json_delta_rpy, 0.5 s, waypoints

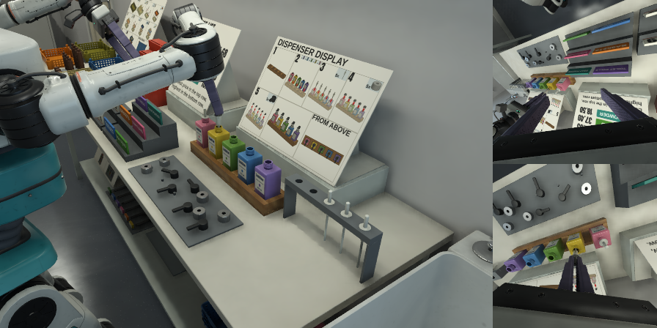R 575 -155 1002, 19 -18 -96, 70 72 0, 7. L 540 174 1090, 21 -60 -77, 41 77 -48, 128. Base. Camera -177 -895 1445, 66 55 -51, 64 -77 0

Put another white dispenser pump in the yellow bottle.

{"right": {"position": {"x": 0.0, "y": 0.0, "z": -14.0}, "rotation": {"roll": 0.7, "pitch": 0.1, "yaw": -0.1}, "grip": 0.00}, "left": {"position": {"x": 0.2, "y": 0.3, "z": 0.2}}, "base": {"forward": -0.1, "left": 0.1, "turn_left": 0.0}}
